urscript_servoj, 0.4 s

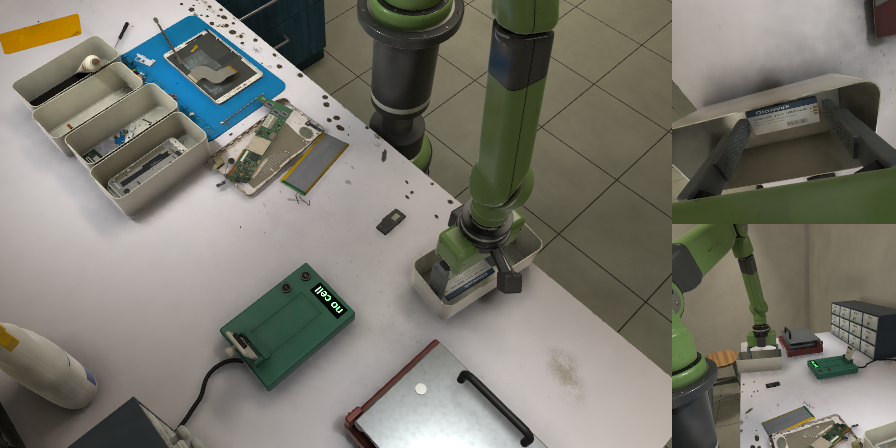R joints -59 55 107 -5 21 -28, 204 337 763, 0 0 -100, 99 -15 0, 97. Camera 590 506 1533, -33 -40 -85, -75 66 -2
servoj([-1.0266, 0.9578, 1.8729, -0.0895, 0.3596, -0.4811])
rq_move(16)

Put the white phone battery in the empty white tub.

servoj([-1.0268, 0.9379, 1.8797, -0.0945, 0.3748, -0.4832])
